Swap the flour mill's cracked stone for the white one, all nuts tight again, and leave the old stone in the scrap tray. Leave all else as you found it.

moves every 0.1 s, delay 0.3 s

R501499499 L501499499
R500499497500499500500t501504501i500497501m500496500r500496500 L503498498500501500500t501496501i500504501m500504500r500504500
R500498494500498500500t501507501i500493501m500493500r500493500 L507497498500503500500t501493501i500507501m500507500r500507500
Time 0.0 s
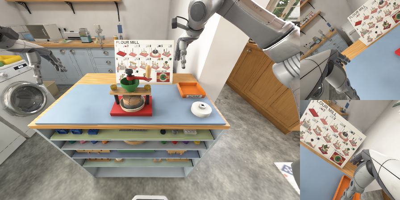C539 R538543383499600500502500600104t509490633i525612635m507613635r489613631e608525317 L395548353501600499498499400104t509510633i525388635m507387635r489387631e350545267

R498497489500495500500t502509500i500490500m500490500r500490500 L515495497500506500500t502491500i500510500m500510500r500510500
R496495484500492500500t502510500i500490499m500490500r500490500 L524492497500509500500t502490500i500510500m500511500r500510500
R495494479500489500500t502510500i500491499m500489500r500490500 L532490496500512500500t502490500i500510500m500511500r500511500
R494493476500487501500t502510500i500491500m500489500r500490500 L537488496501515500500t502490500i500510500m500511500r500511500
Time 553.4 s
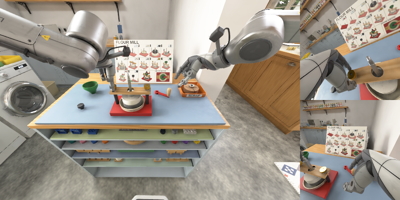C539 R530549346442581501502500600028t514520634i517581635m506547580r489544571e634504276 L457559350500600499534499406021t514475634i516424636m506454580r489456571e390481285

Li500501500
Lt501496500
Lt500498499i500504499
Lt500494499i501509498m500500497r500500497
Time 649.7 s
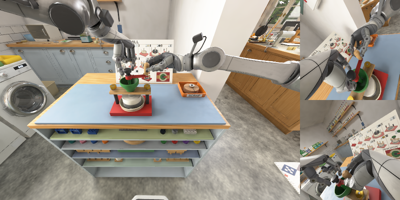C539 R498540356407531479478501598017t515531634i526563635m507564635r488546560e627535304 L477540350501600498460499408024t514477634i516421635m507453580r489457571e393474279

Rt496525492 L500499499501474501500
Rt496525492 L499499499500486501500
Rt496525492
Rt496525492
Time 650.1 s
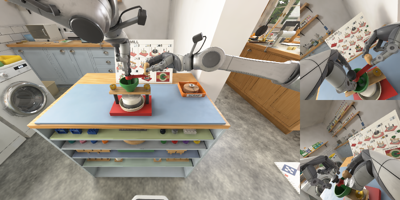C539 R498540356407531479478501598017t515531634i526563635m507564635r488546560e627535304 L477540350502600500517500401024t514477634i516421635m507453580r489457571e405467279

Rt496525492
Rt496525492 Lt500499500
Rt496525492 Lt501496500i500504500
Rt496525492 Lt501495500i500505500
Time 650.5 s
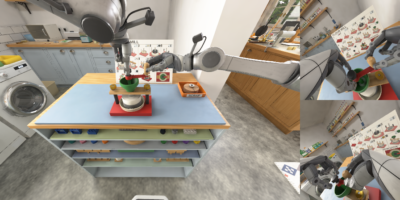C539 R498540356407531479478501598017t515531634i526563635m507564635r488546560e627535304 L477540350501600500525499403024t514477634i516421635m507453580r489457571e408466279

Rt496525492
Rt496525492 Lt501496500i500505500
Rt496525492 Lt501497500i500505500
Rt496525492 Lt501497500i499500500
Rt496525492 Li500503499
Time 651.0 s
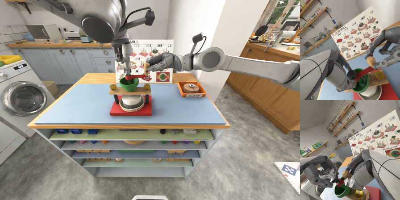C539 R498540356407531479478501598017t515531634i526563635m507564635r488546560e627535304 L477540350501600500525500403017t515472634i516426635m507453580r489457571e408466279

Rt496525492 Lt500494498i501508498m500500498r500500498
Rt496525492 Lt501490497i502513497m500500496r500500497
Rt496525492 Lt501490497i502511497r500500497
Rt496525492 Lt501489497i502511497m500500497r500500497
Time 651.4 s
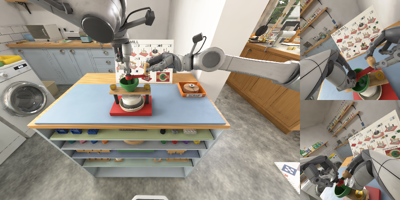C539 R498540356407531479478501598017t515531634i526563635m507564635r488546560e627535304 L477540350501600500525500403015t515471634i516427635m507453579r489457571e408466279

Rt496525492 Lt500489498m500500497r500500497
Rt496525492 Lt501489498m500500497r500500497
Rt496525492 Lt501489498m500500497r500499497
Rt496525492 Lt501489497m500500497r500499497
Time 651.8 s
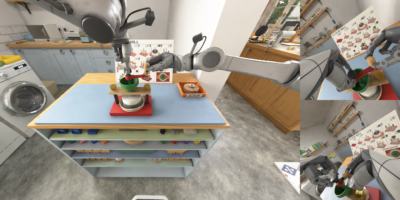C539 R498540356407531479478501598017t515531634i526563635m507564635r488546560e627535304 L477540350501600500525500403014t515471634i517428635m507452575r489457566e408466279

Rt496525492 L500500499500504500500t501489497m500500497r500499497
Rt496525492 L499500499500511500500t501489497m500500497
Rt496525492i497486495 L499500499500523500500t501489498m500499497r500499498
Rt496525492 L499500499500536500500t501489498
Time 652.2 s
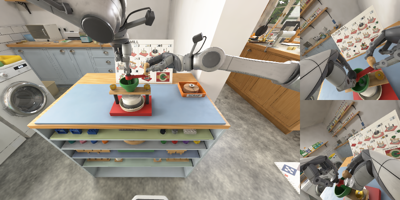C539 R498540356407531479478501598017t515531634i526563635m507564635r488546560e627535304 L477540350501600500523499403014t515471634i517428635m507452571r489456563e407467280

Rt496525492 L498500499500544499500t501489498r500498499e460527502
Rt496525491 L498500499500546499500t501489497
Rt496525491i498485494 L499500499500546499500t501489497
Rt496525492 L500500499500546499500t501489497
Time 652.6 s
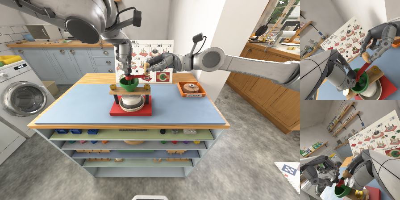C539 R498540356407531479478501598017t515531634i525563636m507564635r488546560e627535304 L477540350500600499478499402015t515471634i517428635m507451568r489454561e394474280

Rt496524492m499491496 L500500499500547499500t501489498
Rt496525492 L499500499500546499500t501489498e491527524
Rt496525492 L499500499499546499500t501489498
Rt496525492 L500499499499547500500t501490497
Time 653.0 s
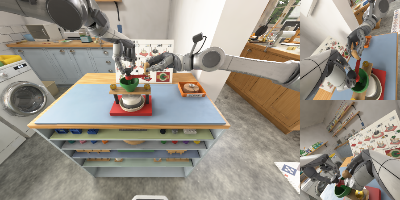C539 R498540356407531479478501598016t515531634i527563636m507564635r488546560e627535304 L477540350499600500423499437015t515471634i517428635m507451568r489453560e384485284

Rt496525491 L501500499499547500500e513525538
Rt496525491 L501500499498547500500
Rt496525492 L501499498498546500500
Rt496525492 L501500498498546500500e531518538
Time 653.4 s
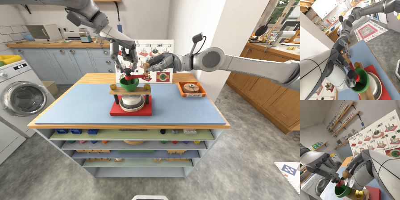C539 R498540356407531479478501598016t515531634i527563636m507564635r488546560e627534303 L477540350499600501400499497015t515470634i517428635m507451568r489453560e385496296

Rt496525492 L500500498499538500500
Rt496525492 L501500498499526501500
Rt496525491 L500500498499514501500
Rt496525491
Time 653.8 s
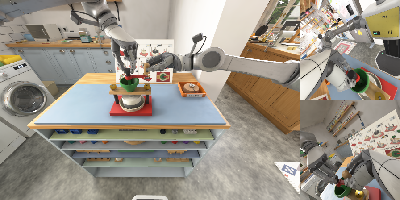C539 R498540356407531479478501598016t515531634i527563636m507564635r488546560e627534303 L477540350500600500417500555015t515470634i517428635m507451568r489453560e394503309

Rt496525492
Rt496525492
Rt496525492 Lt501491498i501510498
Rt496525492 Lt500496499i500504499
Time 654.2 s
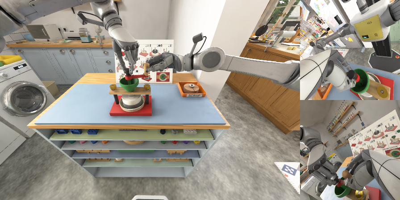C539 R498540356407531479478501598016t515531634i527563636m507564635r488546560e627534303 L477540350500600499424500565015t515470634i517428635m507451568r489453560e397504312

Rt496525492 Lt500501500i500499500
Rt496525491
Rt496525492
Rt496525492 Lt500501500i500499500
Rt496525492 Lt499502500i500498500
Rt497525492 Lt499504500i500496500
Rt497525491 Li500497500
Rt497525492 Lm500501504r500502503
Rt497525492 Li500499500m500502507r500503507
Rt497525492 L500499499500496500500t500501500m500502508r500503507
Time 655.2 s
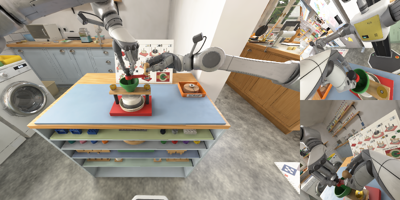C539 R498540356407531479478501598016t515530634i527563635m507564635r488546560e627535303 L477540350499600499424500565021t514475634i517424635m507451568r489453560e397504312

Rt497525491 L499499499500490500500m500500507r500501506
Rt497525491 L499499498500477500500m499499505r500500504e485492485
Rt497525492 L499499498501464500500r500500503
Rt497525492i496485494 L499499498501456500500
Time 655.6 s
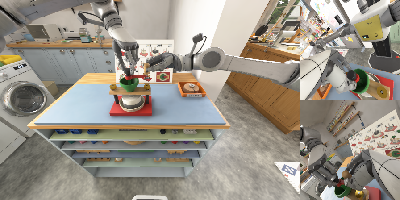C539 R498540356407531479478501598016t515530634i527563635m507564635r488546560e627535303 L477541350499600499422500562022t514476634i517422635m507454576r489457567e396504311

Rt497525492 L499498498501454499500m500500501e476482465
Rt497525492 L499498499501454499500i499500500
Rt497525492 L500498498501453499500
Rt497525492 L500499498501453499500e495474467
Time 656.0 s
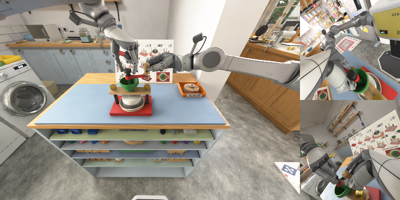C539 R498540356407531479478501598016t515530634i526563635m507564635r488546560e627535303 L477541350499600499401499516024t514477634i517422635m506453579r489457571e387497299

Rt497525492 L500499498501454499500
Rt497525492 L500499498501454500500
Rt497525491 L501499498501454500500e518470480
Rt497525491 L501499499502454500500
